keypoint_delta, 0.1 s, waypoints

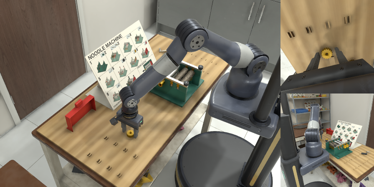R -35 1010 808, 0 100 -1, -85 0 53, 52. Base. Camera 1791, 1 69 73, 100 -1 0

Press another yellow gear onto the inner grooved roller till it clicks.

R501499500456500529543499473 B500500500
